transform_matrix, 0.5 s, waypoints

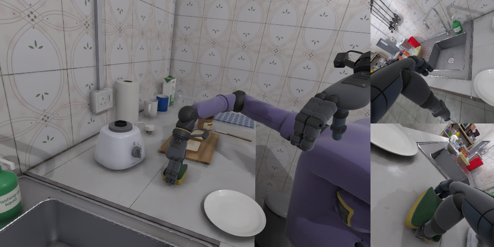R 529 -419 18, 5 -4 -100, 69 73 0, 72, tips 17 -4 105, 26 83 106, 7 83 106. L 449 -61 314, 0 0 -100, -100 0 0, 83, tips 17 11 104, 26 -92 107, 7 -92 107. Camera 817 115 436, -46 -81 -36, -89 45 12
right matrix: -0.724 0.689 0.049 0.529 0.687 0.725 -0.044 -0.419 -0.066 0.002 -0.998 0.018; gripper: 0.072; thumb: 0.017 -0.004 0.105; index: 0.026 0.083 0.106; middle: 0.007 0.083 0.106
left matrix: 0.000 -1.000 -0.002 0.449 -1.000 0.000 0.002 -0.061 -0.002 0.002 -1.000 0.314; gripper: 0.083; thumb: 0.017 0.011 0.104; index: 0.026 -0.092 0.107; middle: 0.007 -0.092 0.107

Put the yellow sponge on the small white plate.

right matrix: -0.724 0.688 0.050 0.532 0.687 0.725 -0.046 -0.447 -0.068 0.001 -0.998 0.017; gripper: 0.057; thumb: 0.017 0.002 0.106; index: 0.026 0.079 0.107; middle: 0.007 0.080 0.107
left matrix: 0.000 -1.000 -0.001 0.449 -1.000 0.000 0.001 -0.061 -0.001 0.001 -1.000 0.314
